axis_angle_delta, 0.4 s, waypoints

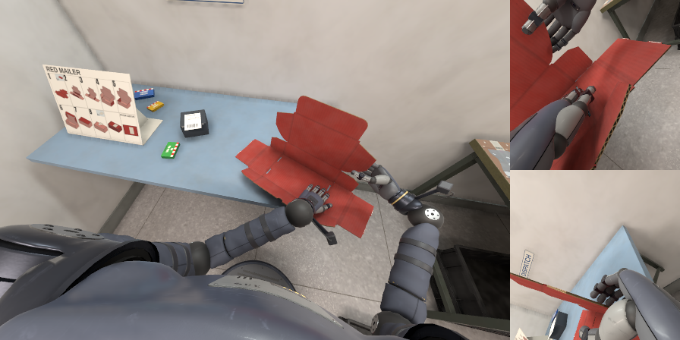R 525 -227 944, 12 99 7, 98 -10 -19, 44, tips 15 17 124, 21 76 126, 4 76 125, -12 78 121, -27 79 109. L 406 -121 782, 9 2 -100, -84 54 -7, 30, tips 55 -104 74, 27 -143 96, 4 -153 102, -18 -145 97, -40 -123 85. Base. Camera 118 18 1405, 56 14 -82, 24 -97 0

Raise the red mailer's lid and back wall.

right position: -1.9 0.8 -0.4; rotation: -0.42 -0.91 -0.01 6.8; gripper: 4.4; thumb: 0.0 0.0 0.0; index: 0.0 -0.1 0.0; middle: -0.1 0.0 0.0; ring: -0.1 -0.2 0.0; little: 0.0 0.0 0.0
left position: -0.3 0.2 -1.2; rotation: 0.54 0.83 -0.11 4.3; gripper: 1.5; thumb: 0.0 0.0 0.0; index: 0.0 0.0 0.0; middle: 0.6 2.0 1.7; ring: 0.0 0.0 0.0; little: 0.0 0.0 0.0
